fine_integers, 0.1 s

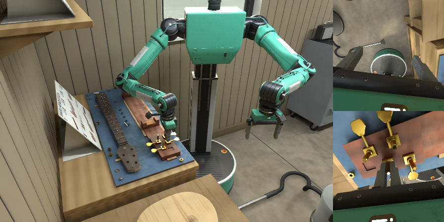R 550 -270 74, 0 0 -100, -96 -28 0, 8. L 702 131 197, 0 0 -100, 0 -100 0, 110. Base. Camera 1524 -257 833, -85 -1 -52, 0 100 -2
54995,-27014,7380,25084,-18903,67,805,70193,13064,19708,-31409,-19,40,11000,0,0,0

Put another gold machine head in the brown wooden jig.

54999,-26981,6999,25096,-18906,72,2,70174,13082,19719,-31416,-20,23,11000,-1,1,3
